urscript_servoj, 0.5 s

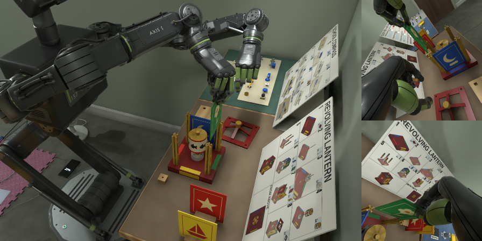R joints 121 0 -101 63 78 -93 65, 583 -9 1061, 3 -27 -96, 98 -18 8, 0, tips 15 40 125, 24 51 126, 6 54 125, -10 43 56, -22 42 51. L joints 86 27 -47 42 103 -98 -66, 602 191 980, 1 -21 -98, -7 98 -21, 22, tips 15 -21 124, 15 -73 125, 7 -43 74, -10 -40 66, -22 -39 59. Torso joints 293. Base. Camera 747 -643 1540, -30 70 -65, 92 38 -2
servoj([2.1071, 0.0058, -1.7602, 1.1083, 1.3581, -1.6231, 1.1271]) # right
rq_move(255) # right
set_thumb([0.015, 0.040, 0.125]) # right
set_index([0.024, 0.051, 0.126]) # right
set_middle([0.006, 0.054, 0.125]) # right
set_ring([-0.010, 0.043, 0.056]) # right
set_little([-0.022, 0.042, 0.051]) # right
servoj([1.5051, 0.4646, -0.8178, 0.7330, 1.8006, -1.7036, -1.1445]) # left
rq_move(197) # left
set_thumb([0.015, -0.021, 0.124]) # left
set_index([0.015, -0.073, 0.125]) # left
set_middle([0.007, -0.043, 0.074]) # left
set_ring([-0.010, -0.040, 0.066]) # left
set_little([-0.022, -0.039, 0.059]) # left
set_torso([0.293])
set_base([0.000, 0.000, 0.0000])

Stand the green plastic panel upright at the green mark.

servoj([2.0963, 0.0116, -1.7631, 1.1279, 1.3502, -1.6193, 1.1444]) # right
rq_move(254) # right
set_thumb([0.018, 0.055, 0.120]) # right
set_index([0.023, 0.048, 0.124]) # right
set_middle([0.005, 0.050, 0.124]) # right
set_ring([-0.010, 0.044, 0.055]) # right
set_little([-0.021, 0.042, 0.052]) # right
servoj([1.5048, 0.4650, -0.8177, 0.7340, 1.8008, -1.7035, -1.1441]) # left
rq_move(196) # left
set_little([-0.021, -0.039, 0.060]) # left
set_base([0.000, 0.000, 0.0002])
